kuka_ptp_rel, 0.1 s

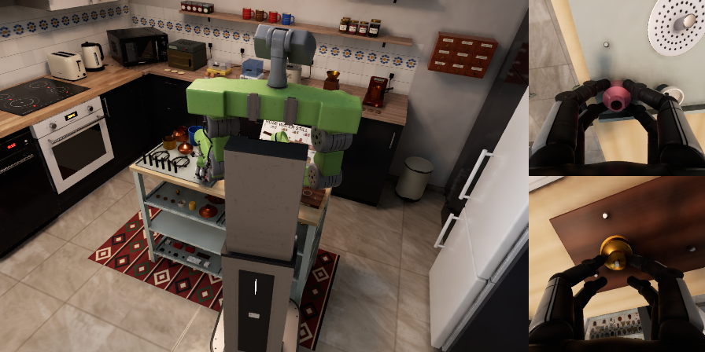R joints -29 -2 45 54 139 120 -75, 461 20 62, 1 0 -100, -46 -89 0, 31, tips 19 -24 146, 18 24 147, -18 23 147, -18 -23 147. L joints 29 -3 37 62 140 118 -89, 439 407 29, 0 0 -100, 94 -35 0, 16, tips 19 15 145, 18 -17 146, -18 -17 146, -18 16 145. Torso joints 825. Base. Camera -989 -100 1109, 81 10 -58, 17 -98 6

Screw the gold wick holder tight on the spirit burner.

R: PTP_REL {A1 0.52, A2 -1.01, A3 1.61, A4 -0.90, A5 0.52, A6 -0.63, A7 -12.56}
R: GRIP(31.4)
L: GRIP(1.0)
